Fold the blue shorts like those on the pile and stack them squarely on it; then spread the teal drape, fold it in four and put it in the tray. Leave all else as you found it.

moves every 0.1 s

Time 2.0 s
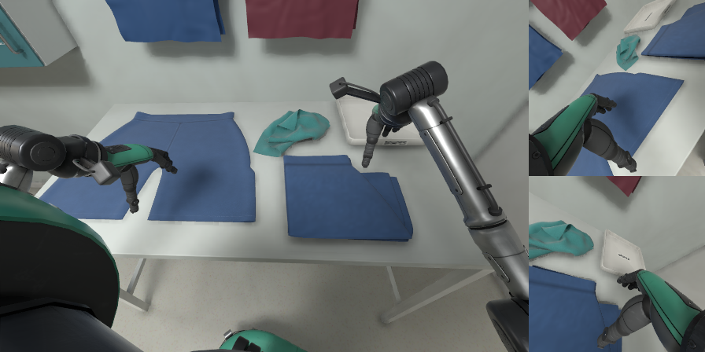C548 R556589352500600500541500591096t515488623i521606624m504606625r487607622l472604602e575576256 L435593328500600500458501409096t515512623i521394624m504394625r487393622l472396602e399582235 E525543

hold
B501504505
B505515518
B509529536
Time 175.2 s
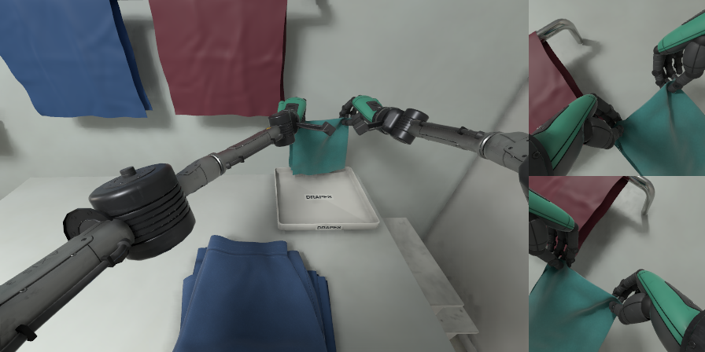C537 R561572418479573565481432570000t517543623i522559625m504557625r488551620l472554609e578535289 L525572418519573566484568429000t516456622i520442626m504447625r488451621l473449609e462550300 E506531

hold
hold
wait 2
R500502497 L500501497
R500504495 L500503495
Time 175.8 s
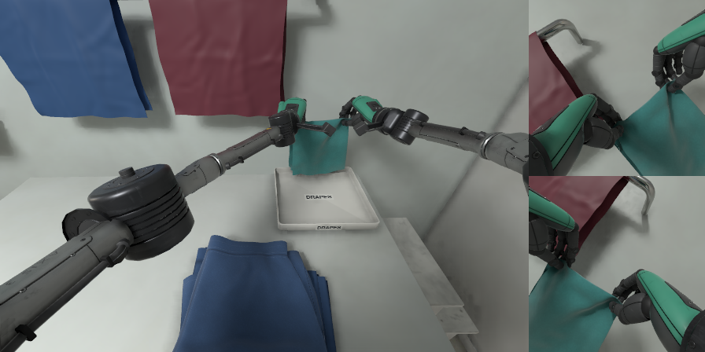C537 R561572417479573565482432571000t517543623i522559625m504558625r488551620l472554609e579535289 L525572417519573566484568429000t516456622i520442626m504447625r488451621l473449609e462550300 E506531

R500508494 L500506494
R500509494 L500509494
R500513495 L500513495
R500514496 L500515496
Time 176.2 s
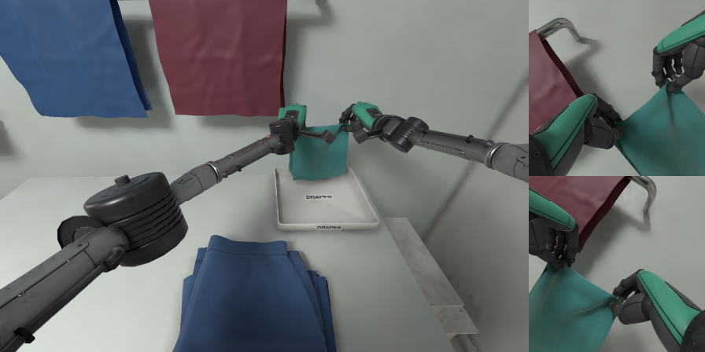C537 R561577416479573565482432571000t517543623i522559625m504558625r488551620l472554609e583537287 L525577415519573566484568429000t516456622i520442626m504447625r488451621l473449609e459553300 E506531

R499516496 L499516496
R500515495 L500516495
R500515492499499501500 L499514493
R500513490 L500513490499500500500
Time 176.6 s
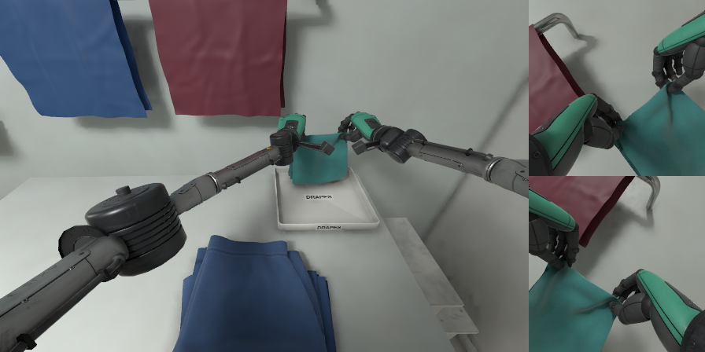C537 R560583413478573564481432571000t517543623i522559625m504557625r488551620l472554609e585541286 L525583413519573566484568429000t516456622i520442626m504447625r488451621l473449609e458557299 E506531

R500512489499499500500e515511491 L500511488499499500500
R500510488e517512490 L500510486499499500500
R500510487499499500500e516511489 L500510486499499500500
R500509486499499500500 L500509486
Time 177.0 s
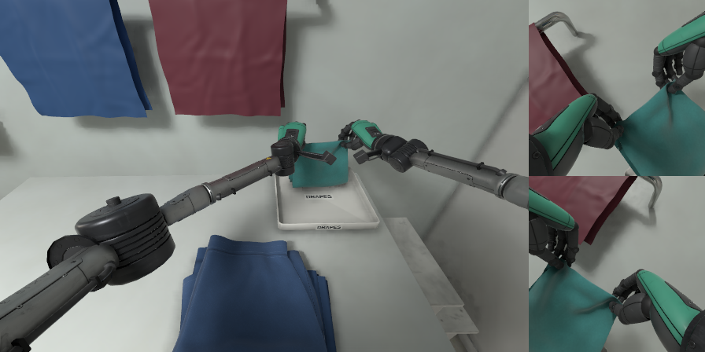C537 R560587409478574563481433571000t517543623i522559625m504557625r488551620l472554609e591545282 L525587407519574565485567428000t516456622i520442626m504447625r488451621l473449609e453561298 E506531

R500510486498499500500 L500510487498500500500
R500510487 L499510487498500500500
R499510488498500500500 L499511488498500500500
R500512487498500500500 L500511487498500500500e492505499
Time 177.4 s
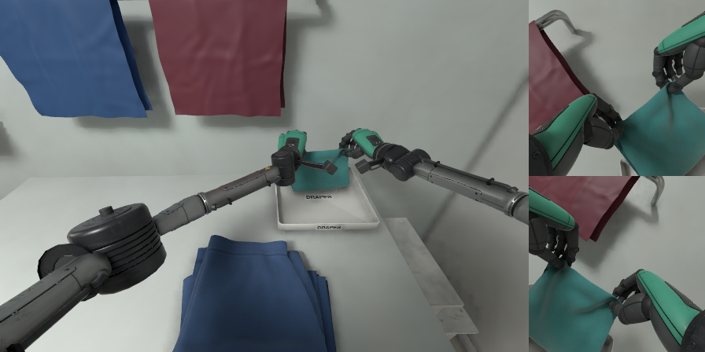C537 R561591404478575562480434573000t517543623i522559625m504557625r488551620l472554609e596551278 L525591403519575563485566426000t516456622i520442626m504447625r488451621l473449609e450564297 E506531

R500511487498500500500 L500511488498500500500
R500511487498500500500 L500510488497500500500
R499511487497500500500 L499511488497500500500
R500511488497500500500 L499511488497500500500
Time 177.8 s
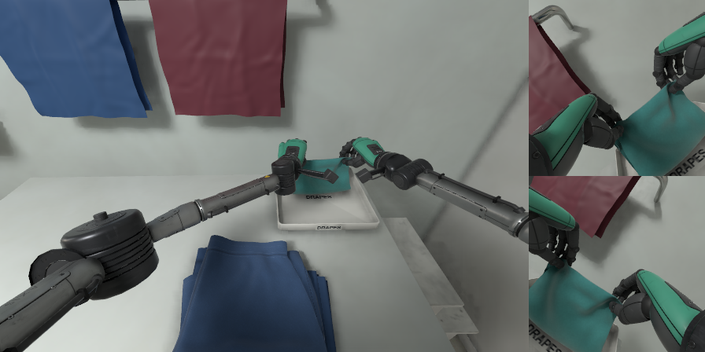C537 R560597398478578559480437575000t517543623i522559625m504557625r488551620l472554609e599558273 L525596397519578560485563424000t516456622i520442626m504447625r488451621l473449609e447566296 E506531

R500511488497500500500 L500511487497500500500
R500511488497500500500 L500511488496500500500
R500511487496500500500 L500511488496500500500
R499510487496500500500 L499511488496500500500
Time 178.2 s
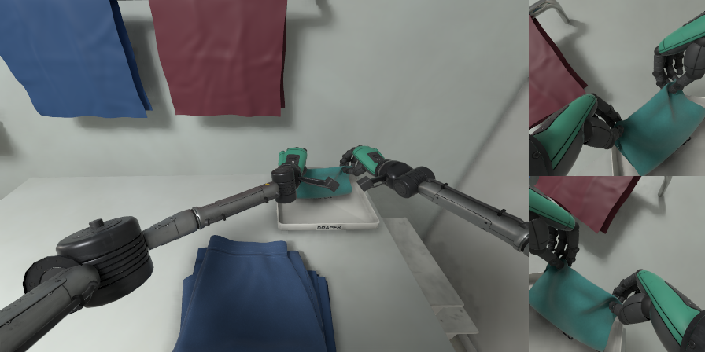C537 R560601394478580556480440578000t517543623i522559625m504557625r488551620l472554609e601562270 L525601393519580557485559421000t516456622i520442626m504447625r488451621l473449609e444569295 E506531

R500511488496500500500 L500511487497500500500
R500511488497499500500 L500510488497500500500
R500511488497499500500 L500511488496500500500
R500511488497499500500 L500511488496499500500e495502499
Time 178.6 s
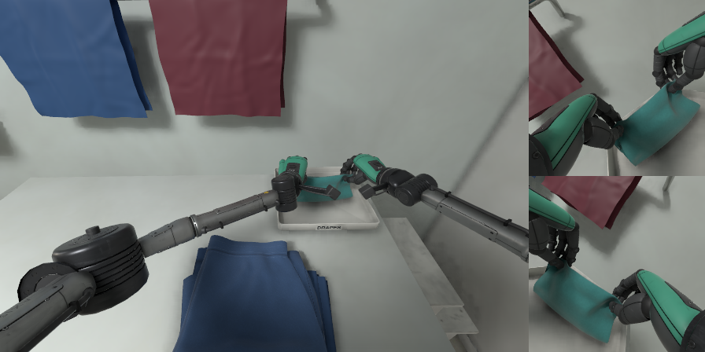C537 R561605389478583552480444580000t517543623i522559625m504557625r488551620l472554609e603563267 L525605388519583553485556418000t516456622i520442626m504447625r488451621l473449609e443571294 E506531

R499511488496499500500 L499511488496499500500e496502499
R500511489496499500500t501523488 L500510488497499500500
R499510489496500500500 L500511488496500500500
R500511488496500500500 L500511487496500500500
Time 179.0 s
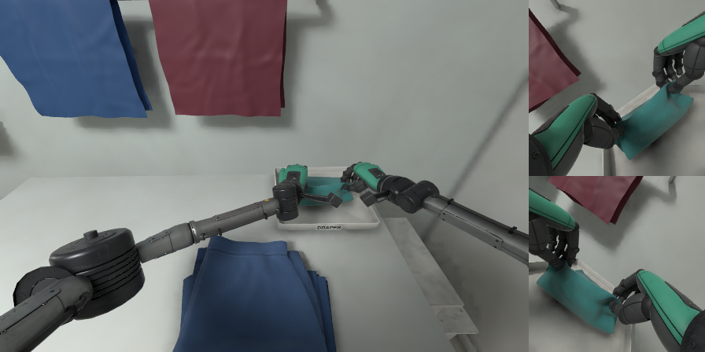C537 R560611384477586547479449583000t517543623i522559625m504557625r488551620l472554609e605564264 L525611383518586548486551415000t516456622i520442626m504447625r488451621l473449609e441573293 E506531

R500511488496499500500 L499511488496499500500
R500511489496499500500 L500511488496499500500
R500511489496500500500 L500511489496500500500
R500512488496500499500 L500512489496500500500
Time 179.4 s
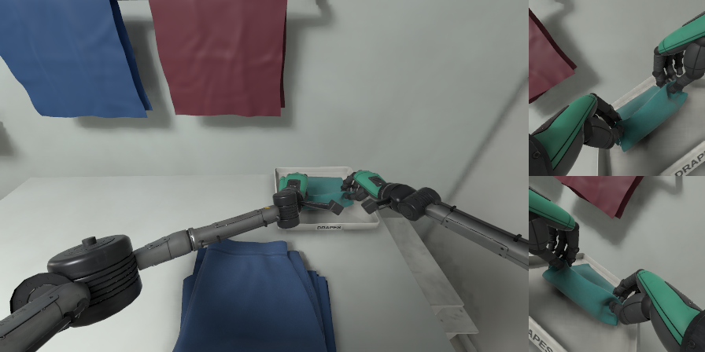C537 R561615380477588542479454586000t517543623i522559625m504557625r488551620l472554609e606565262 L525615378518588544487546412000t516456622i520442626m504447625r488451621l473449609e440575291 E506531

R500512488496500499500 L499512488496500500500
R500512489496500500500 L500511488496500499500
R500511490497500500500 L499511490497500499500
R499510491497500500500 L499510491497500500500
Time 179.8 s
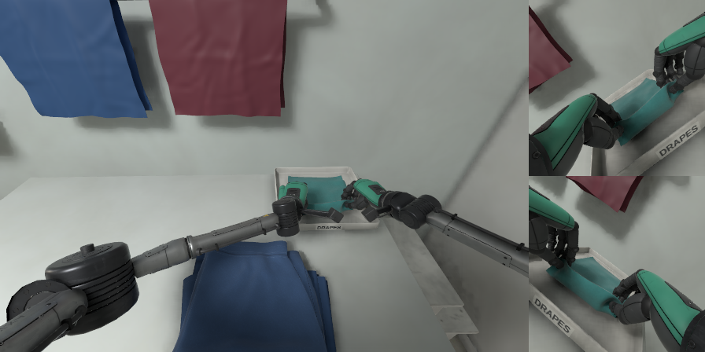C537 R561620375478590538478458588000t517543623i522559625m504557625r488551620l472554609e607566260 L525620373519590540488542410000t516456622i520442626m504447625r488451621l473449609e439577290 E506531

R499508493497500500500 L500508493497500500500
R500505495 L500505495e499499501
L500503497499500500500
hold
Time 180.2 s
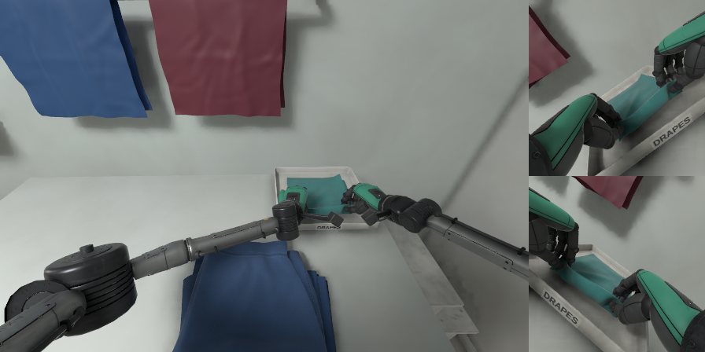C537 R560622373478591536478460589000t517543623i522559625m504557625r488551620l472554609e608566259 L525622372519591538487540409000t516456622i520442626m504447625r488451621l473449609e439577290 E506531

hold
hold
R500499499498500500500t501519491i499487495m500494497r499503501l500502501 L500497500499500500500t502482492i500515494m500504498r500497501l499497500
R500497499497500500500t499501498i499500499m500505500r499513502l498512502 L500495500498500500500t500500499i501501498m500492500r499488501l497487502
R500495500496500499500t498478502i499515500m500515500r499524502l499522501 L500494500497500500500t499522503i501483500m500483501r500478501l498477501
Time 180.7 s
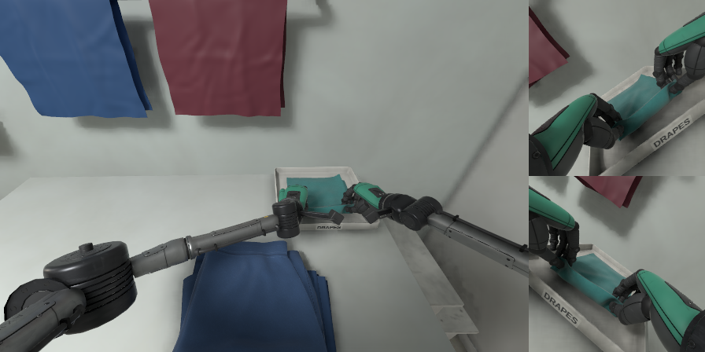C537 R561622373478592533478462590002t517542622i521559625m504560625r487559621l471561611e608565260 L525621371519591536487538409000t517456622i521441626m504443625r487444622l471442611e438576290 E506531

R499494500497500499500t498471502i499519500m500520500r500519501l501520500 L500494499496500500500t498530503i500479500m500479501r500476500l500476500
R499494500497500500500t498472502i500519500m500517500l501512499 L500494499496500500500t499529502i500480500m500484500r501485499
R500494499497500500500t499486500r500509499l501508498 L500494499497501500500t500514500i500491499m500488500r500491499l502491499
Rt500496500i500503500l500506499 L501496500498501500500m500494500r500494499l501495499
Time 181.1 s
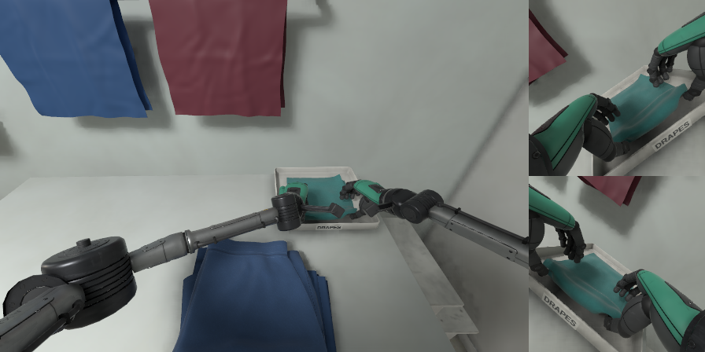C537 R560620373478593530478466591049t515514624i521579625m504579625r487575622l472578610e608563261 L525620371519593532487534407048t515485625i521421625m504424625r488425622l472421610e438575291 E506531

Rr500505500
hold
hold
hold
R500495498 L499496497
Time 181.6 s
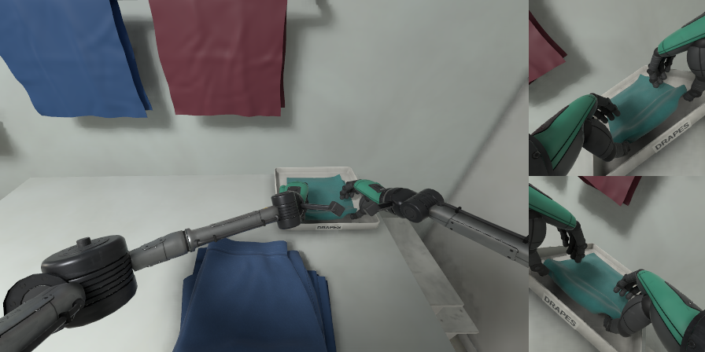C537 R561620373478593529478466592050t515514625i521579625m504580625r487580622l472582609e608563261 L525619371519593531487534407051t515486624i521421625m504421625r487420621l472418609e438575291 E506531

R500491497 L499492495
R501485494 L498486493500499499500
R501481492 L497482493
R502477491500501501500 L496479491500499500500
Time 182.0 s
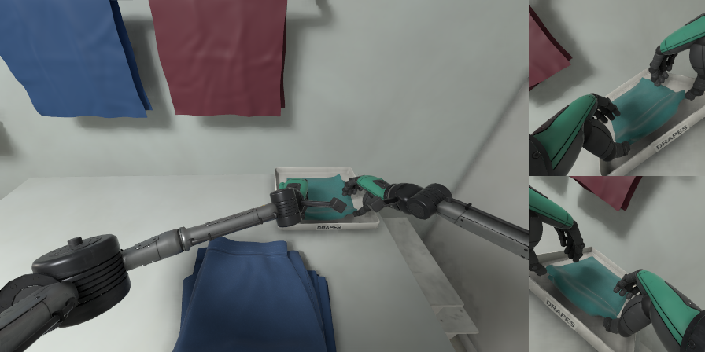C537 R561613370478593529478466592050t515514625i521579625m504580625r487580622l472582609e611561259 L525613368519593531488534407051t515486624i521421625m504421625r487420621l472418609e436574291 E506531

R502476490 L496477490500498500500
R504476489500502500500 L494477489500497500500e491493503
R505476488500503500500 L493476489500497500500
R506477488499504500500 L491476490
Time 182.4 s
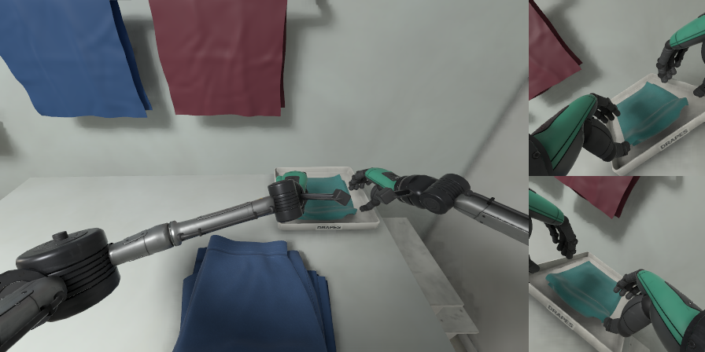C537 R563604366479593530481466592050t515514625i521579625m504580625r487580622l472582609e615558254 L522604364518593532491534406051t515486624i521421625m504421625r487420621l472418609e432572292 E506531

R508476488500503500500 L490476490500498500500
R510476488500503500500 L489477490500497500500
R511477488500503500500 L488478490500497500500
R511479489499503500500 L488479491500498500500
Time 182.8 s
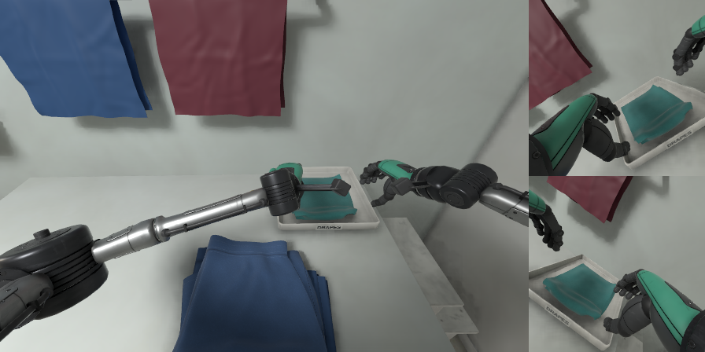C537 R567595361480593531486466593050t515514625i521579625m504580625r487580622l472582609e619554249 L517595360517593533495535406051t515486624i521421625m504421625r487420621l472418609e428570292 E506531

R510481490500502500500 L487481493500498501500
R508486492500502500500 L490485494499498501500e492492502
R506490493 L492489496
R504494496 L496493498
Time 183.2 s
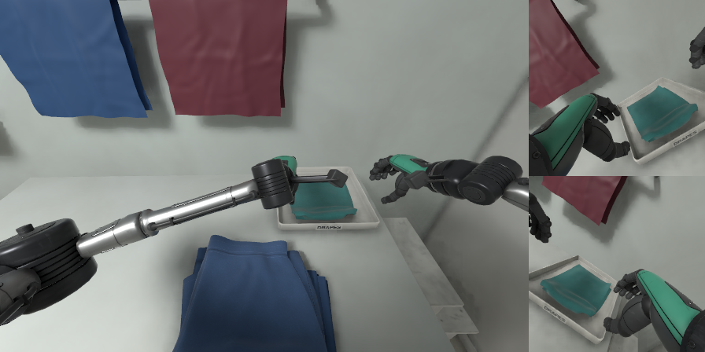C537 R570590358481593531488466593050t515514625i521579625m504580625r487580622l472582609e621551245 L514590358516593533497534406051t515486624i521421625m504421625r487420621l472418609e424568293 E506531

L498498499500500500500
hold
hold
hold
R497503503499500500500t500506500i500495500m500495500r500494500l500495500 L504503503499501500500t500493500i500505500m500506500r500505500l500505500
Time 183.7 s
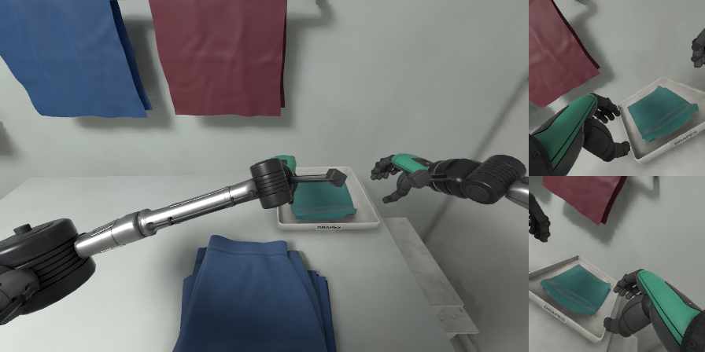C537 R570589358481593531488466593050t515514625i521579625m504580625r487580622l472582609e622551244 L513589358516593533497534406051t515486624i521421625m504421625r487420621l472418609e424568292 E506531

R494507507499499500500t500512500i500489500m500489500r500489500l500489500 L507507507499503500500t500487500i500511500m500511500r500511500l500511500
R490513511498498500500t500513500i500488500m500489500r500488500l500489500 L511512511498506500500t500487500i500512500m500512500r500512500l500512500
R488518514497497500500t500512500i500488500m500489500r500487500l500489500 L513517514497508500500t500489500i500511500m500512500r500512500l500512500
R487522515497497500500t500511500i500489500m500489500r500489500l500488500 L515521515497509499500t500490500i500511500m500512500r500512500l500511500
